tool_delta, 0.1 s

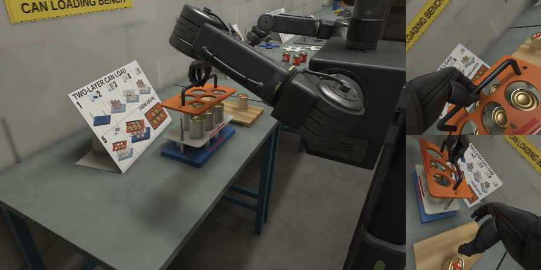R 148 348 1188, 0 100 0, -100 0 -9, 62, tips 13 2 104, 20 77 105, 5 76 105, -8 34 55, -18 32 50. L -8 343 994, -7 100 5, 80 8 -59, 0, tips 13 -34 104, 18 -44 106, 3 -41 103, -10 -41 102, -23 -46 91. Base. Camera 587, 0 49 87, 100 1 0

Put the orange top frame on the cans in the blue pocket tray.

R501500500500500500499t500500500i500500500m500500500l500500500 L501500503501500500500t502471485i497522490m500501500r500502499l500502499 B500500500
